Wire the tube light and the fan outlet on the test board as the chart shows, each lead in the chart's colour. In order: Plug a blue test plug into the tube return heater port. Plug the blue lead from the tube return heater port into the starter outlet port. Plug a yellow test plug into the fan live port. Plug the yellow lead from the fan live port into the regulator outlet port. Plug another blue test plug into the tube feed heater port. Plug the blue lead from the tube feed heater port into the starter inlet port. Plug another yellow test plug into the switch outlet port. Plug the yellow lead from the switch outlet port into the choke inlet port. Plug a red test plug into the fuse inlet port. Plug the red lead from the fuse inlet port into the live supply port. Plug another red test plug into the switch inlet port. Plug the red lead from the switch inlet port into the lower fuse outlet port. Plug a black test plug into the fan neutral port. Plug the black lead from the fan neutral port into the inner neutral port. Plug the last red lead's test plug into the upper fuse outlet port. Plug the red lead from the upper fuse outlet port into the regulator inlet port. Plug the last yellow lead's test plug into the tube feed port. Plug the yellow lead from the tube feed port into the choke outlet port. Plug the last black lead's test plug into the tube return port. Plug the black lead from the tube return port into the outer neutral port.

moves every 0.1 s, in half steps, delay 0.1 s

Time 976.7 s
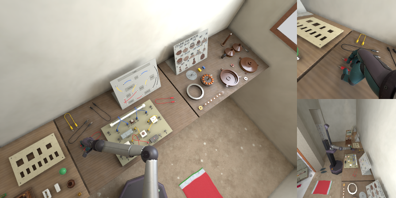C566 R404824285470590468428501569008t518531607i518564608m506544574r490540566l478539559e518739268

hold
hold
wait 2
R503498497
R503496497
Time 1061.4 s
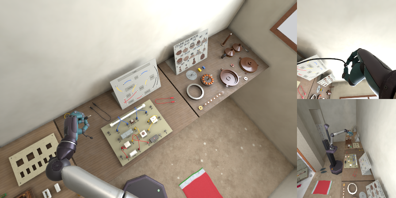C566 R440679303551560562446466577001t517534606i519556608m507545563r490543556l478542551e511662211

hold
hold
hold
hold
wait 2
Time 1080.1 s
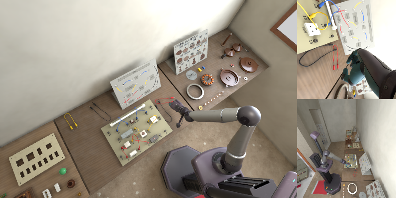C566 R572792366527585545414500551008t517531607i518564608m506543575r490540566l479539560e629673311

R465534535515460496500e514552564
R466534532514460496500
R468532531514460496500
R471532530512460497500
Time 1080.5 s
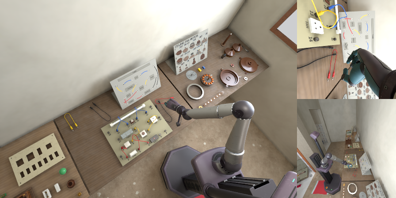C566 R565797372518580557405500530008t517531607i518564608m506543575r490540566l479539560e631681321

R471534528513460499500
R473534529511458500500
R474534531511458500500
R475534533512458502500
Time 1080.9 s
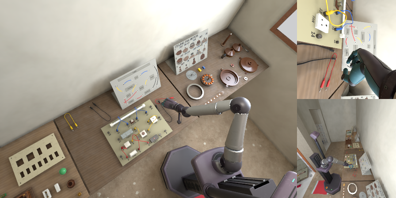C566 R560803377505576565400500507008t517531607i518564608m506543575r490540566l479539560e636691330

R474536531512458502500e562590558
R474538531512458502500
R474540531512460503500
R472544532512460503500
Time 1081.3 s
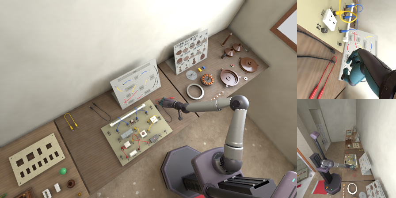C566 R554809383488572569401500483008t517531607i518564608m506543575r490540566l479539560e646705339

R472548532513460505500
R477550532511464504500
R481548528511468504500
R486538523509476505500
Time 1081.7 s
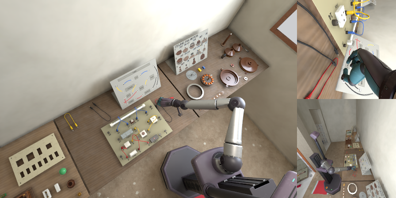C566 R549817388472567569407500463008t517531607i518564608m506543575r490540566l479539560e656727345

R490530517506482504500
R496516511503490503500
hold
hold
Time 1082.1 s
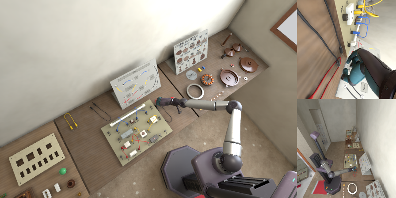C566 R548821391466564568410500455008t517531607i518564608m506543575r490540566l479539560e661740345

R501500497
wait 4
R500498500
hold
hold
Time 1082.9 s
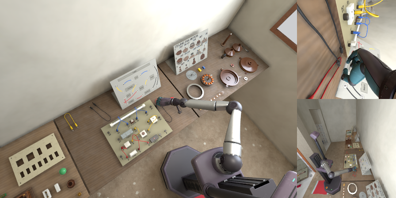C566 R547821391466564568411500455008t517531607i518564608m506543575r490540566l479539560e661740345

R499500498
hold
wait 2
R502502499
R502506499
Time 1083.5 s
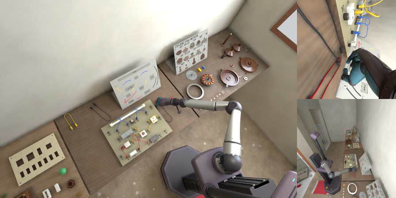C566 R547821391466564568411500455008t517531607i518564608m506543575r490540566l479539560e661741345

R502514499
R502520499
R502524499
R500524500
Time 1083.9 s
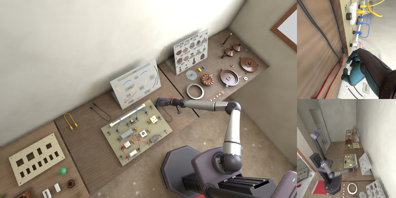C566 R547825391466564568411500455008t517531607i518564608m506543575r490540566l479539560e661744345

R499520498
R499518498
R499514498
R500510500
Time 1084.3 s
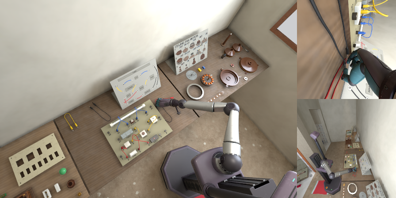C566 R547828391466564568411500455008t517531607i518564608m506543575r490540566l479539560e661747345

hold
hold
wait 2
R503500497
hold
